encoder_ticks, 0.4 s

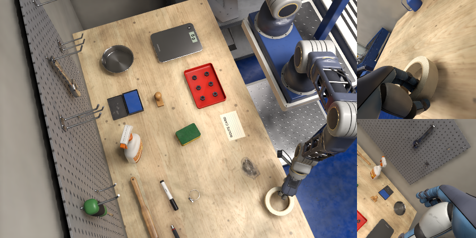R joints 4 -27 5 93 2 78 1, 449 -105 686, 0 0 -100, 100 0 0, 81, tips 13 -10 103, 18 89 104, 3 90 105, -11 90 102. L joints 71 53 4 131 -13 -40 -7, 403 501 48, 0 0 -100, -64 -76 0, 13, tips 12 -27 103, 19 -53 105, 5 -52 105, -8 -36 47. Torso joints 731. Camera 850 623 1503, -10 -35 -93, -95 32 -2
2091,1736,2101,3105,2065,2930,2063,81,13,-10,103,18,89,104,3,90,105,-11,90,102,2858,2657,2097,3543,1900,1588,1967,13,12,-27,103,19,-53,105,5,-52,105,-8,-36,47,731

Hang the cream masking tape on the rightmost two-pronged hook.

2091,1736,2101,3105,2065,2930,2063,81,13,-10,103,18,89,104,3,90,105,-11,90,102,2853,2657,2097,3541,1903,1582,1965,0,13,-34,101,19,-49,104,5,-49,103,-8,-36,46,731
